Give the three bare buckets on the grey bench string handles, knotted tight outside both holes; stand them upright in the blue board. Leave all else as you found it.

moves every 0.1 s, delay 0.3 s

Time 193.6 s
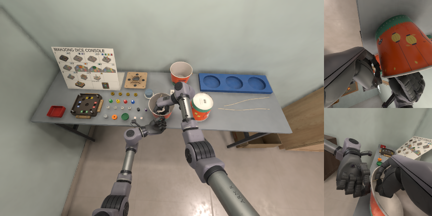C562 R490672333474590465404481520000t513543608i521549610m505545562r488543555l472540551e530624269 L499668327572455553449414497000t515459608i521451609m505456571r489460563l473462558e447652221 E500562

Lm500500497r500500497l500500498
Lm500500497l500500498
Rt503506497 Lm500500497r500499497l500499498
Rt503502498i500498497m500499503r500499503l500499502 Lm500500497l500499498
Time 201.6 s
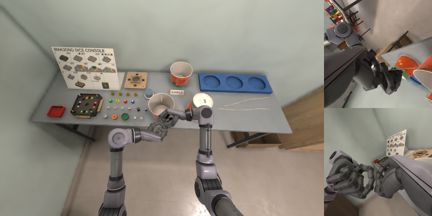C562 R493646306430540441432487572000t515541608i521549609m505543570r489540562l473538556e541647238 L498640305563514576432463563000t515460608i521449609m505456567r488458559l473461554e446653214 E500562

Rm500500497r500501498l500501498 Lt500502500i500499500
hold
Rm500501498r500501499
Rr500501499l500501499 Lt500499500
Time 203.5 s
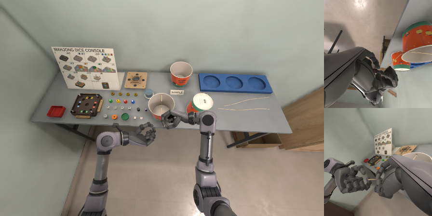C562 R496647306424543451447501585000t515541608i521549609m505544564r488542557l472539552e539649231 L485645304585485550469408525004t516467609i522440609m505456574r489460566l473463560e426653211 E500562

R503500501501495499500 L499509509537513520500
R503500501502496499500 L501508511536514520500
R503500501502496500500 L504507513535516521500
R503500500501496500500 L507505516534518522500
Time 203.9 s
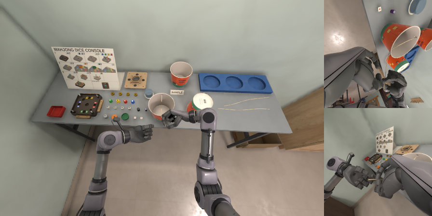C562 R497647306428545448442501581000t515541608i521549609m505544564r488542557l472539552e540649234 L485649306595488527493402480004t516467609i522440609m505456574r489460566l473463560e426653211 E500562

R502500500501496499500 L509504518533520523500
R502500501501497499500 L509504519532520524500
R502500501501497500500 L509504518533520524500
R503500500501496500500 L510503517532520523500
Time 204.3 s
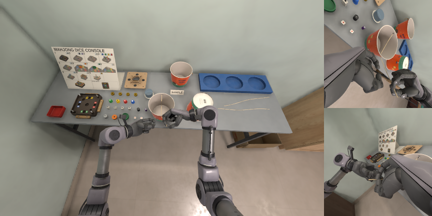C562 R498647306432547444437500577000t515541608i521549609m505544564r488542557l472539552e542648237 L487653312599515498509430429004t516467609i522440609m505456574r489460566l473463560e429653218 E500562

R502500500501496499500 L510503516530519522500
R501500501 L508503513525516519500
R501500501500498500500 L506503508518511513500
R501500499500499500500 L503501504510506507500
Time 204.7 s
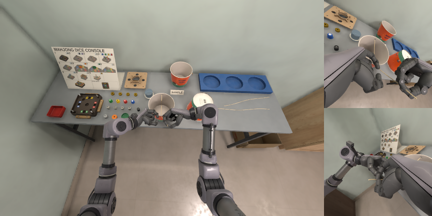C562 R499647306435548442433499574000t515541608i521549609m505544564r488542557l472539552e543647239 L490655318587547487503467406004t516467609i522440609m505456574r489460566l473463560e434652225 E500562

L502500502504502503500
hold
hold
hold
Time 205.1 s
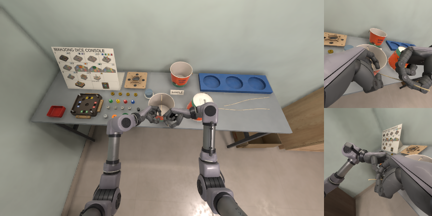C562 R500647307436549441432499573000t515541608i521549609m505544564r488542557l472539552e544647240 L492657322576564488493489401004t516467609i522440609m505456574r489460566l473463560e439651229 E500562

L501502498502498500500t500501500
L503504496504495501500
L507507495505495501500
L509508497505495501500
L509508499
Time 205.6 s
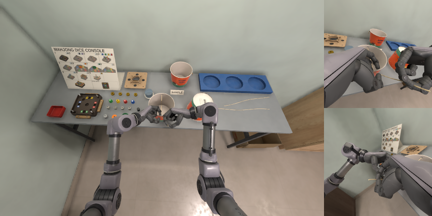C562 R500647307436549441432499573000t515541608i521549609m505544564r488542557l472539552e543647240 L492657322576564491495491401004t515467609i522440609m505456574r489460566l473463560e440652226 E500562

L508508499
L507506500
L505504500
hold
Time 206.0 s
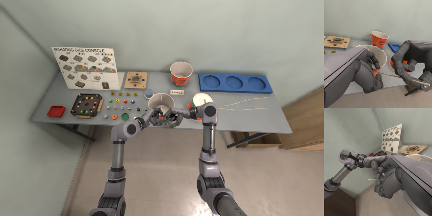C562 R500647306436549441432499573000t515541608i521549609m505544564r488542557l472539552e543647240 L496660321576565498501496400005t515468609i522440609m505456574r489460566l473463560e445652221 E500562

hold
L500500500
hold
Lt500498500i500501500
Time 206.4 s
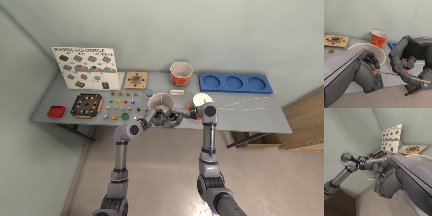C562 R500647307436549441432499573000t515541608i521549609m505544564r488542557l472539552e543647240 L498662320576565498501496400005t515468609i522440609m505456574r489460566l473463560e447652220 E500562

Lt500495500i500505500
Lt500495500
Lt500496500i500505500
Lt500497500i500505500
Lt500497500i500505500
Lt500496500i500505500
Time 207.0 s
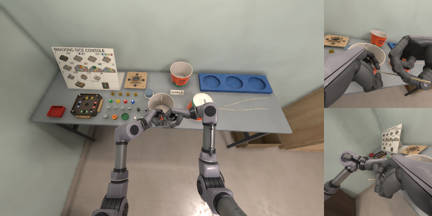C562 R500647307436549441432499573000t515541608i521549609m505544564r488542557l472539552e543647240 L498662320576565498501496400000t515464609i522444609m505456574r489460566l473463560e447652220 E500562

Lt500496499i500505499
Lt500495499i500505498
Lt500495499
Lt500495499
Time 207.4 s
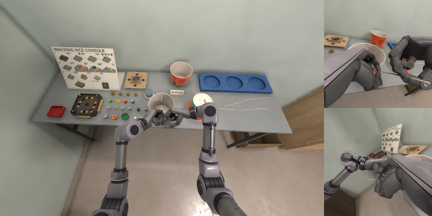C562 R500647307436549441432499573000t515541608i521549609m505544564r488542557l472539552e543647240 L498662321576565498501496400000t516461609i521449610m505456574r489460566l473463560e447652220 E500562

Lt501498498m500500499
Lt501496497i500504497m500500497r500500497l500500498
hold
Lm500500497r500500497l500500497
Lm500500497r500500497
Lm500500497l500500498
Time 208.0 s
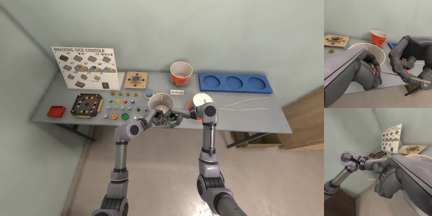C562 R500647307436549441432499573000t515541608i521549609m505544564r488542557l472539552e543647240 L498662320576565498501496400000t515459609i521451609m505456573r489460565l473463559e447652220 E500562

Lm500500497r500500497l500499498
Lm500500497r500499498
R500500501 Ll500499498
R500500502497501500500 L499500500496497498500r500499499
R500501504493502501500 L497501499491494494500l500499499
R500502506488505501500 L495501498482489489500
